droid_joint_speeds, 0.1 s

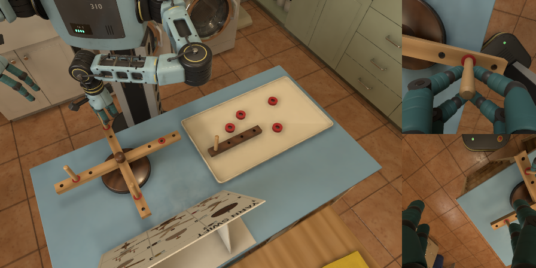R joints 93 43 -64 110 -78 115 160, 411 -158 1106, 0 0 -100, 0 100 0, 112, tips 19 -66 131, 19 66 131, -19 66 131, -19 -66 131. L joints 86 31 -90 122 84 -91 136, 352 54 929, 2 2 -100, -70 -71 -3, 7, tips 19 11 130, 19 -13 130, -19 -5 130, -19 5 130. Torso joints 683. Base. Camera 903 401 1689, -55 -3 -83, -6 100 1

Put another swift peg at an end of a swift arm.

[0.00, 0.00, 0.00, 0.00, 0.00, 0.00, 0.00, 0.00, 0.000, 0.000, 0.000, 0.000, 0.000, 0.000, 0.000, 0.000, 0.000, 0.000, 0.000, 0.000, 0.01, 0.00, 0.01, 0.00, 0.01, -0.01, 0.00, 1.00, 0.000, 0.073, 0.037, 0.000, -0.122, 0.089, 0.000, -0.105, 0.085, 0.000, 0.104, 0.089, 0.000, 0.000, 0.000, 0.00]
